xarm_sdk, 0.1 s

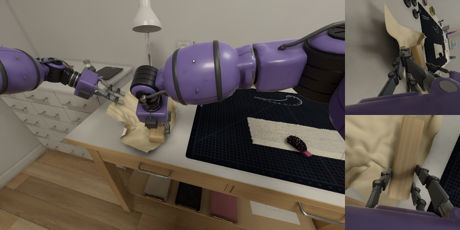R 576 186 43, 37 8 -92, 21 -98 0, 59. L 659 399 87, 41 -68 -61, 6 -64 76, 4. Camera 197 22 427, 75 21 -63, 26 -96 0
right.set_servo_cartesian([575.6, 185.9, 43.3, -179.9, -22.5, 12.3])
right.set_gripper_position(394)
left.set_servo_cartesian([658.9, 399.1, 86.9, 128.5, -12.9, 20.7])
left.set_gripper_position(29)

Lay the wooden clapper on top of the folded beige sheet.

right.set_servo_cartesian([575.5, 185.9, 41.7, -180.0, -22.3, 12.4])
right.set_gripper_position(303)
left.set_servo_cartesian([658.0, 410.6, 74.1, 125.2, -12.9, 22.0])
left.set_gripper_position(48)
